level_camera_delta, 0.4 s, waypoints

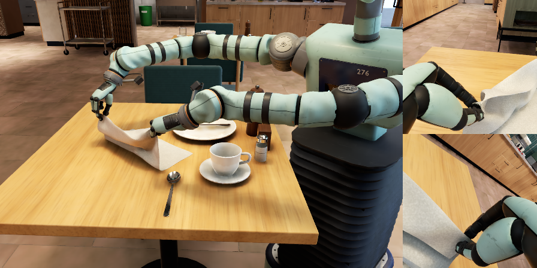R -317 396 951, -8 99 -9, -64 -12 -76, 0, tips 13 35 103, 14 44 104, 5 37 53. L -118 374 790, -32 69 65, 90 0 44, 0, tips 11 -35 104, 14 -45 106, 6 -38 54. Camera 492, 0 43 90, 100 0 0

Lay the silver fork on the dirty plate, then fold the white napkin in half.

R491517492498500502501t501511496i502490495m500500500 L491516492502499501500t502494498i502508497m500500500
